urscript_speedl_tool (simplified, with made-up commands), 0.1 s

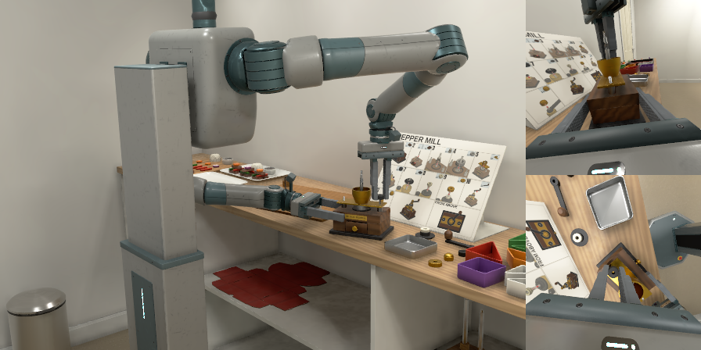R 337 483 1810, 0 100 0, -99 0 -16, 23. L 244 549 1862, 87 9 -48, -48 0 -88, 100. Base. Camera 607, -1 22 98, 100 3 0

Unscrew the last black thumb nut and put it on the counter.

right: speedl(in_tool([0.006, -0.070, -0.017, 0.00, -0.01, 0.09]), a=5)
right: rq_move(235)
left: speedl(in_tool([0.000, 0.000, 0.000, 0.00, 0.00, 0.00]), a=5)
left: rq_move(76)
set_base([0.000, 0.000, 0.00])
